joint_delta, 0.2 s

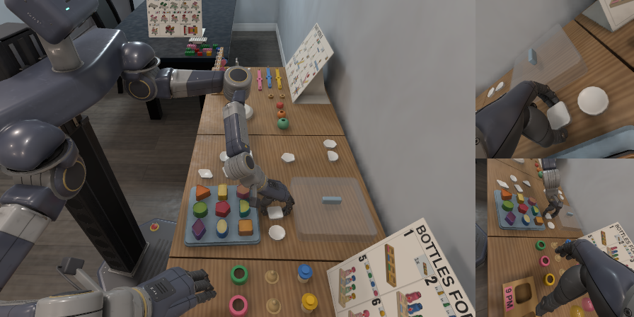R joints 85 80 -63 94 110 -93 -48, 400 -361 212, 0 0 -100, 50 86 0, 96, tips 15 -12 123, 21 106 124, 4 106 125, -13 107 122, -28 104 102. L joints 12 84 -109 82 48 -75 102, 552 36 15, 0 0 -100, -95 -32 0, 50, tips 15 -14 124, 24 -79 125, 6 -79 125, -10 -40 67, -21 -39 60. Torso joints 485. Camera 564 -514 759, -17 71 -68, 97 22 -2

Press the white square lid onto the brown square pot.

L498499496502489498509501t500500500i500500500m500500500r500500500l500500500
